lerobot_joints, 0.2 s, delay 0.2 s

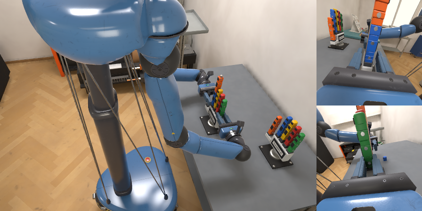R joints 12 5 69 86 -102 73, 434 -70 929, 0 100 0, 100 0 0, 22. L joints 5 3 72 89 -95 75, 435 22 935, 0 -100 0, -100 0 0, 42. Torso joints 751. Base. Camera -39 -733 1770, 15 68 -72, 98 -22 1
{"right_j1.pos": 12.3, "right_j2.pos": 4.9, "right_j3.pos": 68.6, "right_j4.pos": 86.2, "right_j5.pos": -101.8, "right_j6.pos": 73.2, "right_grip.pos": 23, "left_j1.pos": 4.8, "left_j2.pos": 3.4, "left_j3.pos": 71.6, "left_j4.pos": 88.7, "left_j5.pos": -94.6, "left_j6.pos": 74.7, "left_grip.pos": 44, "t1.pos": 751.0, "forward.pos": 0.0, "left.pos": 0.0, "turn_left.pos": 0.0}

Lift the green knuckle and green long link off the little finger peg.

{"right_j1.pos": 12.3, "right_j2.pos": 4.9, "right_j3.pos": 69.2, "right_j4.pos": 86.4, "right_j5.pos": -101.8, "right_j6.pos": 73.8, "right_grip.pos": 0, "left_j1.pos": 4.8, "left_j2.pos": 3.4, "left_j3.pos": 71.3, "left_j4.pos": 88.7, "left_j5.pos": -94.6, "left_j6.pos": 74.6, "left_grip.pos": 44, "t1.pos": 751.3, "forward.pos": 0.1, "left.pos": -0.1, "turn_left.pos": 0.0}
